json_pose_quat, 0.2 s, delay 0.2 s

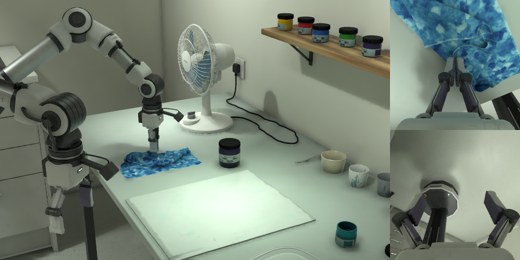R 680 -247 239, 0 -1 -100, 0 -100 1, 96. L 509 527 45, 0 0 -100, 4 -100 0, 1. Camera 1233 -1062 806, -32 87 -37, 94 33 -2
{"right": {"position": [0.680, -0.247, 0.239], "rotation": [0.004, 1.000, 0.000, -0.002], "gripper": 0.096}, "left": {"position": [0.509, 0.527, 0.045], "rotation": [0.002, -1.000, -0.018, 0.001], "gripper": 0.001}}

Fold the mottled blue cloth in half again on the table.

{"right": {"position": [0.679, -0.248, 0.239], "rotation": [0.002, 1.000, 0.000, -0.001]}, "left": {"position": [0.497, 0.450, 0.062], "rotation": [0.000, -1.000, 0.002, -0.001], "gripper": 0.000}}
